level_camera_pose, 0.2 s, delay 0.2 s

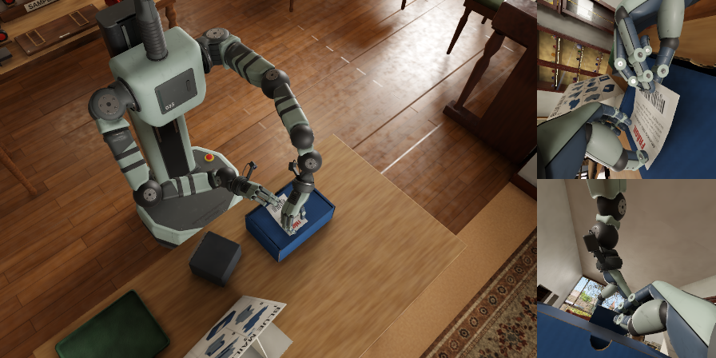R 36 1134 645, 84 31 -45, 8 -88 -46, 0, tips 12 34 104, 20 40 105, 5 45 104, -9 36 47. L 96 1145 581, 25 93 -28, 71 3 71, 44, tips 12 -11 104, 18 -67 105, 4 -68 105, -10 -68 102. Base. Camera 2017, 1 84 54, 100 -1 0
R509783411584531455508412454000t500500500i500500500m500500500r500500500 L524786395525593472571503571044t500500500i500500500m500500500r500500500 B500500500

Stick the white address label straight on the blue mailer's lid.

Rt505515494i497491496m500493496 L524788395525593472571503571044
